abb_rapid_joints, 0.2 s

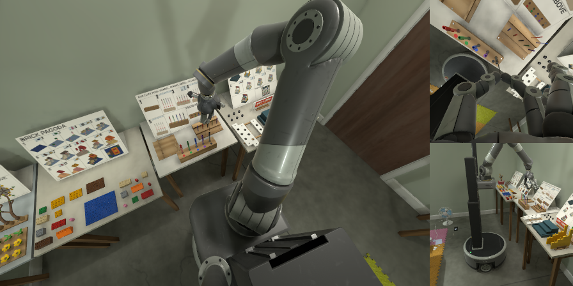R joints 48 32 55 118 -55 51 67, 552 -31 1051, 11 -3 -99, 66 -74 10, 0, tips 0 -13 175, 30 101 174, 0 8 178, -30 111 169. Torso joints 864. Base. Head -20 58. Camera 5 133 1719, 50 -18 -85, -34 -94 0
MoveAbsJ [48.1,32.0,54.6,118.1,-55.5,50.8,66.7], vmax, fine, tool0;
g_MoveTo 0.0;
Set_thumb [0.0,-13.1,175.5];
Set_index [30.3,100.7,173.7];
Set_middle [0.0,8.5,178.0];
Set_ring [-30.3,110.6,168.5];
Set_torso [864.2];
Set_base [0.0,0.0,0.0];
Set_head [-19.9,58.0];

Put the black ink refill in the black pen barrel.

MoveAbsJ [48.2,31.7,54.5,119.1,-55.3,50.0,67.3], vmax, fine, tool0;
Set_thumb [0.0,-8.4,173.8];
Set_index [30.3,99.7,173.7];
Set_middle [0.0,1.5,176.0];
Set_ring [-30.3,111.7,168.0];
